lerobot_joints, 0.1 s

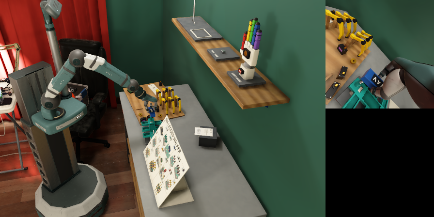R joints -44 31 98 13 -9, 498 439 152, 7 -6 -100, 63 78 0, 15, tips 16 27 124, 15 68 125, 6 45 63. Torso joints 602. Base. Camera 1499 -715 1258, -50 64 -58, 78 62 0
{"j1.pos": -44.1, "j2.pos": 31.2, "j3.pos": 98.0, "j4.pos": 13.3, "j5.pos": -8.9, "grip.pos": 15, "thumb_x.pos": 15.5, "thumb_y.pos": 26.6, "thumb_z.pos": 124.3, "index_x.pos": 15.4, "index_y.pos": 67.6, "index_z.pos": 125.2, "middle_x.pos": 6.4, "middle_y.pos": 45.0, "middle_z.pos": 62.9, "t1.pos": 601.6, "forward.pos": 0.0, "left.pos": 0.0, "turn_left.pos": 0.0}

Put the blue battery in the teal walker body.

{"j1.pos": -39.6, "j2.pos": 32.1, "j3.pos": 98.1, "j4.pos": 12.3, "j5.pos": -9.4, "grip.pos": 0, "thumb_x.pos": 17.4, "thumb_y.pos": 45.8, "thumb_z.pos": 118.5, "index_x.pos": 18.2, "index_y.pos": 48.6, "index_z.pos": 119.3, "middle_x.pos": 6.4, "middle_y.pos": 44.6, "middle_z.pos": 63.2, "t1.pos": 601.6, "forward.pos": 0.1, "left.pos": 0.0, "turn_left.pos": 0.0}
